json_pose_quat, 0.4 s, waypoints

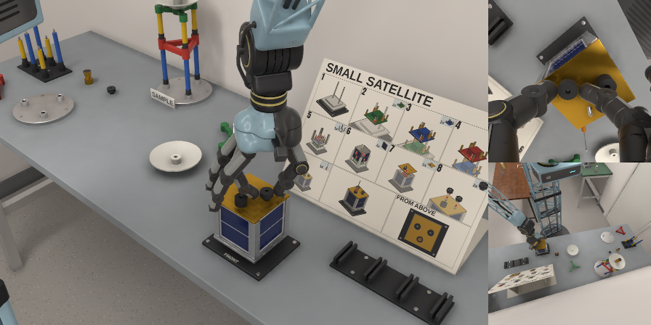R 395 -340 153, 0 0 -100, -54 84 0, 25, tips 0 -27 175, 30 96 175, 0 21 177, -30 97 175. Base. Camera -328 -623 774, 74 33 -59, 41 -91 0
{"arm": {"position": [0.395, -0.340, 0.153], "rotation": [0.002, 0.279, -0.960, -0.001], "gripper": 0.025, "thumb": [0.000, -0.027, 0.175], "index": [0.030, 0.096, 0.175], "middle": [0.000, 0.021, 0.177], "ring": [-0.030, 0.097, 0.175]}, "base": [0.000, 0.000, 0.000]}

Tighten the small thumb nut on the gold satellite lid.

{"arm": {"position": [0.394, -0.341, 0.158], "rotation": [-0.002, 0.552, -0.834, -0.001], "gripper": 0.028, "thumb": [0.000, -0.026, 0.175], "index": [0.030, 0.098, 0.174], "middle": [0.000, 0.025, 0.178], "ring": [-0.030, 0.098, 0.175]}}
